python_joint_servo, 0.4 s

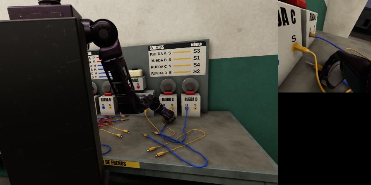R joints 8 11 29 71 -37 -66 114, 375 -496 5, 37 -25 -90, -56 -83 0, 0, tips 14 30 90, 15 47 92, 6 38 53, -8 36 47, -18 35 43. Torso joints 883. Base. Camera -543 -204 423, 97 -11 -22, -13 -99 -7
arm.servo_j([0.136, 0.184, 0.500, 1.244, -0.651, -1.159, 1.987])
arm.gripper.move(0.000)
arm.move_thumb(0.014, 0.030, 0.090)
arm.move_index(0.015, 0.047, 0.092)
arm.move_middle(0.006, 0.038, 0.053)
arm.move_ring(-0.008, 0.036, 0.047)
arm.move_little(-0.018, 0.035, 0.043)
torso.move(0.883)
base.move(0.000, 0.000, 0.000)

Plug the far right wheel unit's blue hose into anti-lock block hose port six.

arm.servo_j([-0.002, 0.220, 0.544, 1.383, -0.506, -1.106, 1.845])
arm.move_thumb(0.015, 0.036, 0.088)
arm.move_index(0.017, 0.041, 0.089)
